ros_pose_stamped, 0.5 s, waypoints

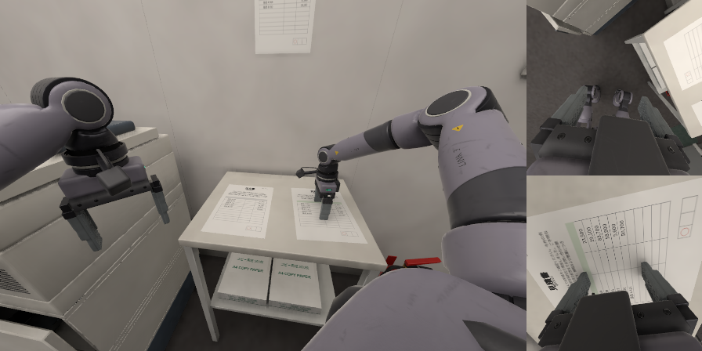R 421 -538 743, -1 -1 -100, -75 66 0, 94. L 465 -5 923, 0 0 -100, 0 -100 0, 94. Camera 131 -54 1157, 71 -53 -47, -60 -80 0
right_pose: {position: {x: 0.4210, y: -0.5385, z: 0.7430}, orientation: {x: 0.414, y: -0.910, z: 0.002, w: 0.004}}
right_gripper: {position: 0.0940}
left_pose: {position: {x: 0.4652, y: -0.0051, z: 0.9225}, orientation: {x: 1.000, y: 0.000, z: 0.000, w: 0.000}}
left_gripper: {position: 0.0940}

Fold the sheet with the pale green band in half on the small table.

right_pose: {position: {x: 0.4207, y: -0.5386, z: 0.7400}, orientation: {x: 0.417, y: -0.909, z: 0.002, w: 0.005}}
right_gripper: {position: 0.0822}
left_pose: {position: {x: 0.4655, y: -0.0053, z: 0.9220}, orientation: {x: 1.000, y: 0.000, z: 0.000, w: 0.000}}
